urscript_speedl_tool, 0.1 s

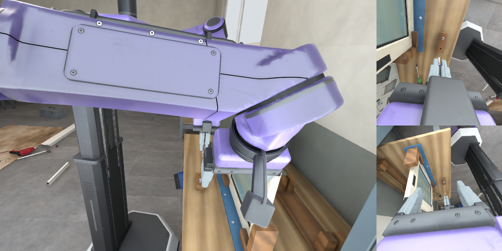R 91 212 281, 0 86 50, -100 0 -1, 85. L 78 333 631, 0 100 -1, -100 0 -1, 8. Base. Camera 496, 2 37 93, 100 -5 0

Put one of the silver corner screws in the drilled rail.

speedl(in_tool([0.000, 0.000, 0.000, 0.00, 0.00, 0.00]), a=5) # right
rq_move(24) # right
speedl(in_tool([0.012, -0.042, -0.214, -0.06, -0.03, -0.02]), a=5) # left
rq_move(254) # left
set_base([0.000, 0.000, 0.00])
